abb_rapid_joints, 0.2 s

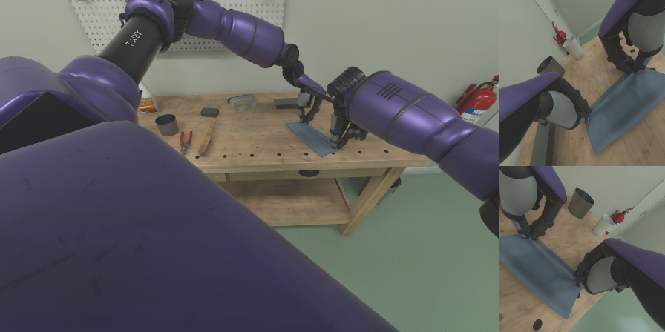R joints 89 -18 -88 48 -130 81 -101, 875 241 25, -4 1 -100, 98 -17 -4, 0, tips 28 77 217, 41 100 217, 11 95 218, -18 75 98, -39 73 89. L joints -63 141 41 72 132 -31 -20, 954 452 27, -4 2 -100, -87 50 4, 0, tips 26 -71 218, 42 -90 219, 12 -92 220, -18 -75 98, -39 -73 89. Torso joints 412. Camera 115 55 589, 50 48 -72, 68 -73 -1
T_ROB_R: MoveAbsJ [88.7,-17.7,-88.0,48.4,-130.4,81.5,-101.1], vmax, fine, tool0;
T_ROB_R: g_MoveTo 0.0;
T_ROB_R: Set_thumb [28.1,77.2,216.6];
T_ROB_R: Set_index [40.5,100.0,217.2];
T_ROB_R: Set_middle [11.1,94.5,218.5];
T_ROB_R: Set_ring [-17.9,74.5,98.3];
T_ROB_R: Set_little [-38.6,73.2,89.2];
T_ROB_L: MoveAbsJ [-63.4,140.7,41.0,72.2,132.3,-31.0,-20.2], vmax, fine, tool0;
T_ROB_L: g_MoveTo 0.0;
T_ROB_L: Set_thumb [26.4,-71.0,218.1];
T_ROB_L: Set_index [41.9,-90.4,219.5];
T_ROB_L: Set_middle [11.6,-91.6,219.6];
T_ROB_L: Set_ring [-17.8,-74.7,97.8];
T_ROB_L: Set_little [-38.6,-73.2,89.2];
Set_torso [412.0];

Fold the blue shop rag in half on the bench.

T_ROB_R: MoveAbsJ [88.5,-17.8,-88.0,48.2,-130.3,81.3,-101.0], vmax, fine, tool0;
T_ROB_R: g_MoveTo 0.3;
T_ROB_R: Set_thumb [28.9,97.3,208.8];
T_ROB_R: Set_index [39.8,95.9,216.4];
T_ROB_R: Set_middle [10.3,83.3,214.1];
T_ROB_R: Set_ring [-18.4,75.4,97.7];
T_ROB_R: Set_little [-37.8,73.0,89.1];
T_ROB_L: MoveAbsJ [-63.7,140.8,40.8,72.2,132.2,-31.1,-20.3], vmax, fine, tool0;
T_ROB_L: Set_thumb [29.1,-98.6,208.3];
T_ROB_L: Set_index [38.5,-78.8,214.8];
T_ROB_L: Set_middle [10.1,-78.6,213.6];
T_ROB_L: Set_ring [-18.3,-75.3,97.1];
T_ROB_L: Set_little [-37.6,-72.9,89.4];
